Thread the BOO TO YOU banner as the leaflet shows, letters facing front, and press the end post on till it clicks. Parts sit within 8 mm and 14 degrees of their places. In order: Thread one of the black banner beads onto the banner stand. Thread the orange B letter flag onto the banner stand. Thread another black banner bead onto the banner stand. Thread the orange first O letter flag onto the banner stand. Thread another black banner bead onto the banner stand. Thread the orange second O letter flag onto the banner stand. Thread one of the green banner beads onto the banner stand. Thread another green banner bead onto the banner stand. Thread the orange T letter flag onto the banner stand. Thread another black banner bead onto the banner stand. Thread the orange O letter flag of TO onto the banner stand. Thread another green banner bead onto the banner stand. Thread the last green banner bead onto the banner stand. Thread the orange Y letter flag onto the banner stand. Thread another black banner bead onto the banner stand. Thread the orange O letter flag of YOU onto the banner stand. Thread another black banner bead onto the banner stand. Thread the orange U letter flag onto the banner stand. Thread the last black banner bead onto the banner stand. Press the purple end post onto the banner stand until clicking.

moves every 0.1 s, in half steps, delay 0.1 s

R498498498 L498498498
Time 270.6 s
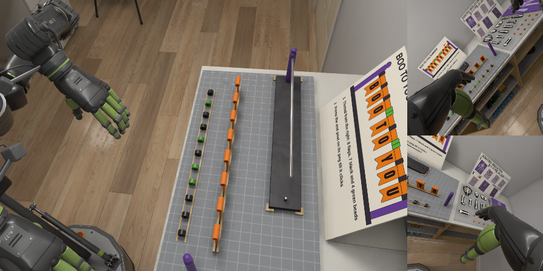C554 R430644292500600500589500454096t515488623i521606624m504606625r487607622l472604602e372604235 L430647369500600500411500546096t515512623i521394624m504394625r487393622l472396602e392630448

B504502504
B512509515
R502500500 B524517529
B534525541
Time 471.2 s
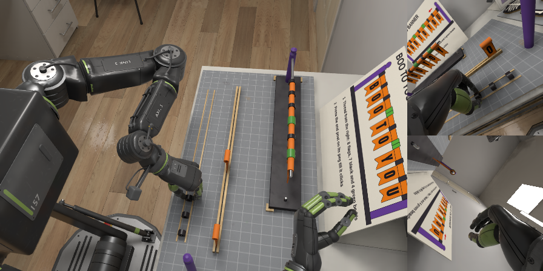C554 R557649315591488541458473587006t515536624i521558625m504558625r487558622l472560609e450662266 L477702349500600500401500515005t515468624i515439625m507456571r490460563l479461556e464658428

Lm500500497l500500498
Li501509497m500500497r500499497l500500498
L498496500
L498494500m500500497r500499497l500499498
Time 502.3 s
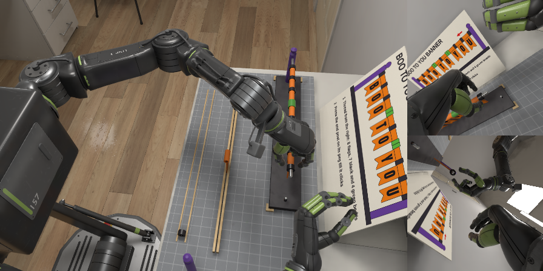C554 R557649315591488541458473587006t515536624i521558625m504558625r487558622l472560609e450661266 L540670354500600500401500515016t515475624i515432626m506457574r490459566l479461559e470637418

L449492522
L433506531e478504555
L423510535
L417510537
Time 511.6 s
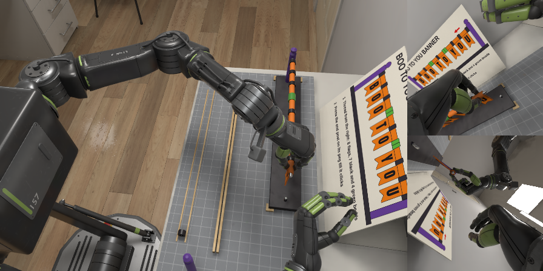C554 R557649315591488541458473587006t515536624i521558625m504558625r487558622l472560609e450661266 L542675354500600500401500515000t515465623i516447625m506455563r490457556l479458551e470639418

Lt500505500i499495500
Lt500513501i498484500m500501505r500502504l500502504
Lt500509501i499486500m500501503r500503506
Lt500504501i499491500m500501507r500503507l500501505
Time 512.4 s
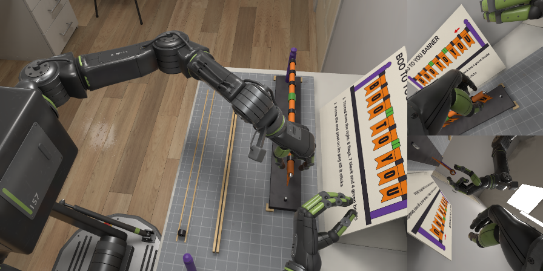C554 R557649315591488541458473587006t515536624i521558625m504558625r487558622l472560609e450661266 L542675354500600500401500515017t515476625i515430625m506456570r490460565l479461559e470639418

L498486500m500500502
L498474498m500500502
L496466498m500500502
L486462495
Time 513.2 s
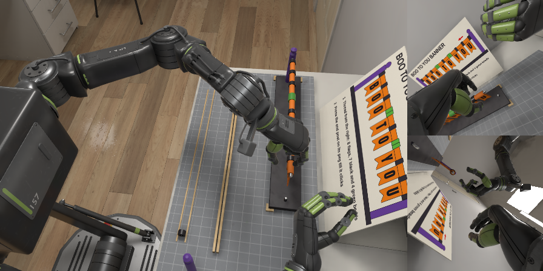C554 R557649315591488541458473587006t515536624i521558625m504558625r487558622l472560609e450661266 L535666351500600500401500515017t515476625i515430625m506457574r490460566l479461559e470635419

L417506465e498498504
L413508461
L411506459
L411504459
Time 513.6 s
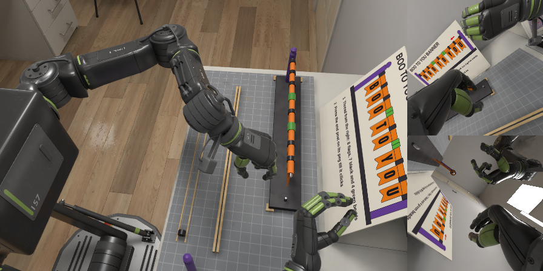C554 R557650315591489541458473587006t515536624i521558625m504558625r487558622l472560609e450662266 L516668343501600500401501515017t515476625i515430625m506457574r490460566l479461559e470635420

L411510463
L413510463
L413508463e509496466
L413508463
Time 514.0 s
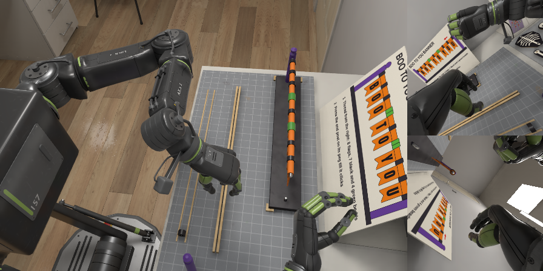C554 R557649315591488541458473587006t515536624i521558625m504558625r487558622l472560609e450662266 L497670335501600500401501515017t515476625i515430625m506457574r490460566l479461559e471636416

L415512463
L421526463e508504450
Re502500504 L429540467e506490456
L445556478
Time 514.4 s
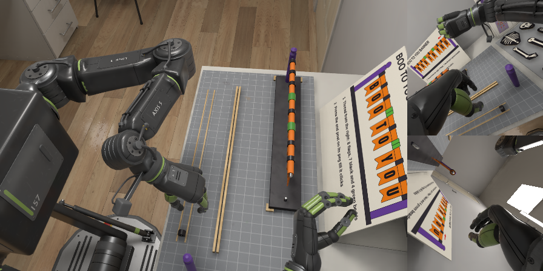C554 R557650315591489541458473587006t515536624i521558625m504558625r487558622l472560609e450662266 L479676327501600500401501515017t515476625i515430625m506457574r490460566l479461559e473635406

L464566487e503524474
L482576493
L494566498
L498556502
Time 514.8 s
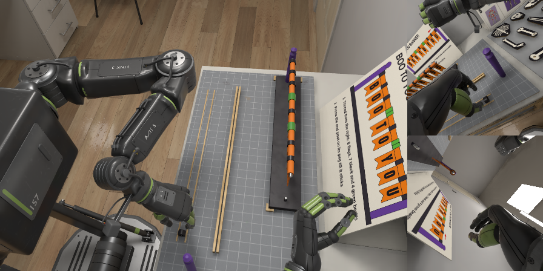C554 R557650315591488541458473587006t515536624i521558625m504558625r487558622l472560609e450662266 L473690324500600500401500515017t515476625i515430625m506457574r490460566l479461559e474639401

L498546502
L498536502
L498526502
L498516502
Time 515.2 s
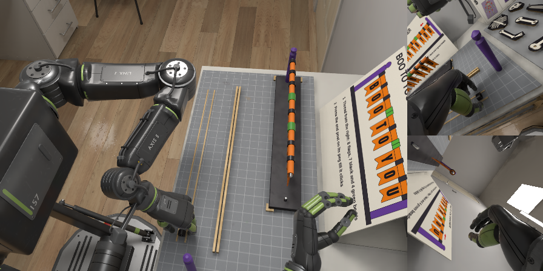C554 R557649315591488541458473587006t515536624i521558625m504558625r487558622l472560609e450662266 L473700324500600500401500515017t515476625i515430625m506457574r490460566l479461559e473646401

L498508500
L498502500
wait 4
L500496502
hold
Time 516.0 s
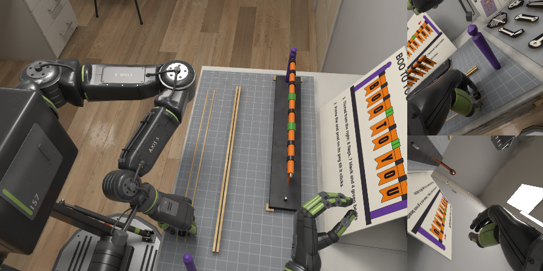C554 R557649315591488541458473587006t515536624i521558625m504558625r487558622l472560609e450662266 L473702324500600500401500515017t515476625i515430625m506457574r490460566l479461559e473648401

L498498502
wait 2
Lt500494500i500505500
hold
Lt500494500i500505500
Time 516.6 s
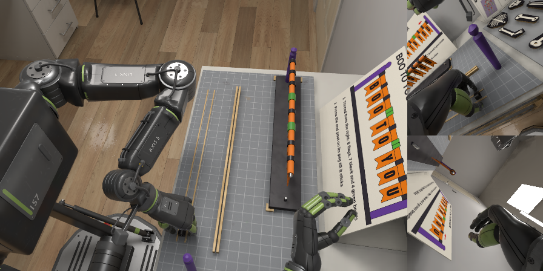C554 R557649315591488541458473587006t515536624i521558625m504558625r487558622l472560609e450662266 L473702325500600500401500515015t515474625i515431625m506457574r490460566l479461559e473648401

Lt500495500i500505500
Lt500495500i500505500
Lt500495500i501505500
Lt501496499i501504499
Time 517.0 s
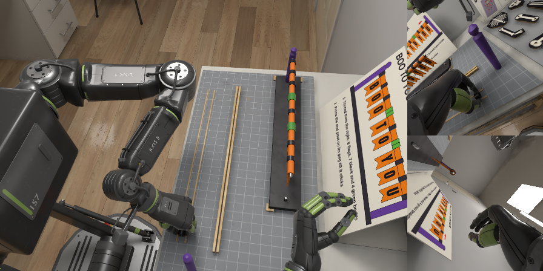C554 R557649315591488541458473587006t515536624i521558625m504558625r487558622l472560609e450662266 L473702325500600500401500515006t515468625i515437626m507457574r490460566l479461559e473648401

Lt501492497i501508497m500500498r500500498l500500498
Lt501488496i501512496m500500497r500500497l501500497
Lt501488496m500500497r500500497
Lt501487496m500500497r500500497l501499497
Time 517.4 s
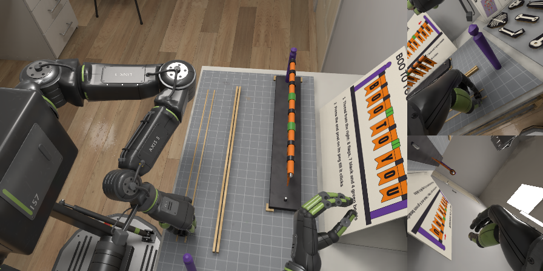C554 R557649315591488541458473587006t515536624i521558625m504558625r487558622l472560609e450662266 L473702325500600500401500515005t515467625i515438625m507456572r490460564l479461557e473648401

Lt501488496i502512496m500500497r500500497
Lm500500497r500500497l500500498
Lm500500497r500500497l500500498
Le502492502
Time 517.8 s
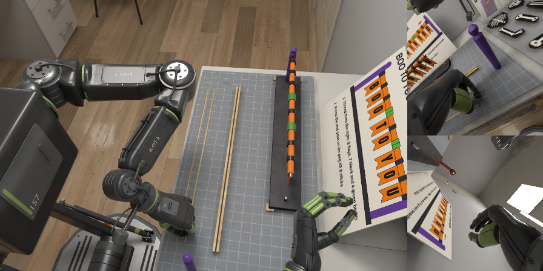C554 R557649315591488541458473587006t515536624i521558625m504558625r487558622l472560609e450662266 L473702325500600500401500515004t515467624i515438625m507456568r490460560l479460554e473648401

L498494502m500500497r500499497l500499498
L498488502
L498480500m500500497
L498472500m500499498r499499499l500499499
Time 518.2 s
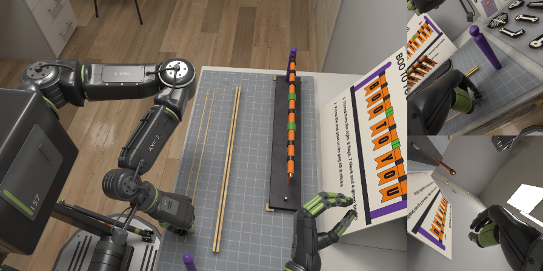C554 R557649315591488541458473587006t515536624i521558625m504558625r487558622l472560609e450662266 L473701325500600500401500515005t515467624i515438625m507456565r490459557l479459552e473647401

L498462500
L498452502
L500442504r500498499
L504434504
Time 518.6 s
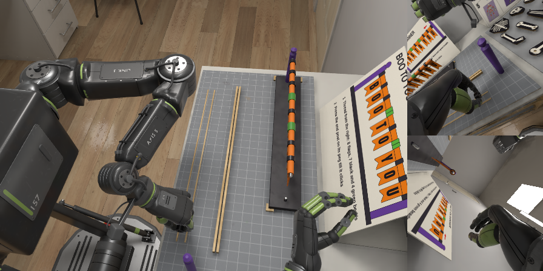C554 R557649315591488541458473587006t515536624i521558625m504558625r487558622l472560609e450662266 L473694325500600500401500515005t515467624i515438625m507455563r490458556l479458551e473643401

L522432509e497458516
L543434516
L561452524
L573476531
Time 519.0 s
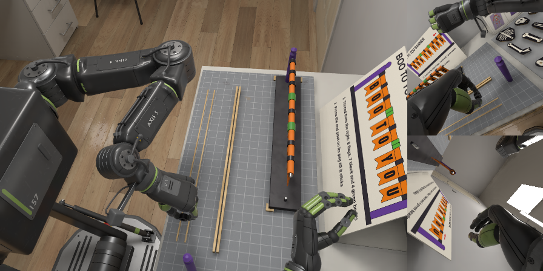C554 R557649315591488541458473587006t515536624i521558625m504558625r487558622l472560609e450661266 L478679327500600500401500515005t515467624i515438625m507455563r490457556l479458551e473634405

L583486533
L585492533
L583496533
L583496533e493500524
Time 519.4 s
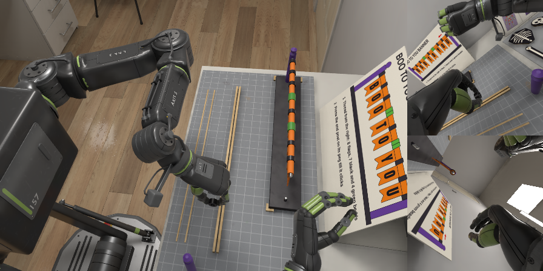C554 R557650315591488541458473587006t515536624i521558625m504558625r487558622l472560609e450661266 L496676333500600500401500515005t515467624i515438625m507455563r490457556l479458551e471634414

L583494531
L583494529
L581498521
L579500515
